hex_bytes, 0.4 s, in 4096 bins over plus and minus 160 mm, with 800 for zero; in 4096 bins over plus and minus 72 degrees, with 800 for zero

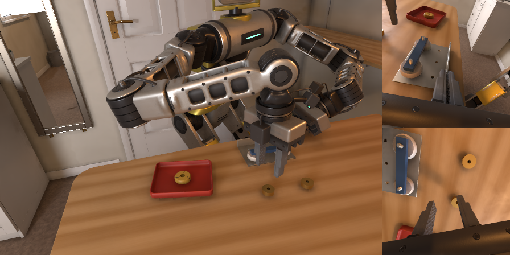R 136 354 421, 0 100 0, 56 0 -83, 40. L 202 387 586, -88 45 -14, -15 0 99, 3. Base. Camera 1189, -5 51 86, 100 9 0

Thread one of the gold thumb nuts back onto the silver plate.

7148C28A7805806781A34800800800800800800FED800800800
